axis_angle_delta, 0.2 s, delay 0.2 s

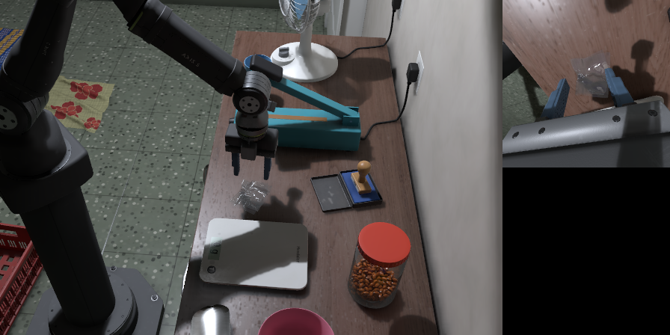R 425 356 877, 0 0 -100, 78 63 0, 60. Camera 1104 -221 1759, -55 46 -70, 64 77 0

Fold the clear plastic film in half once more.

position: 0.1 0.3 -0.7; rotation: 0.01 -0.02 -1.00 0.7
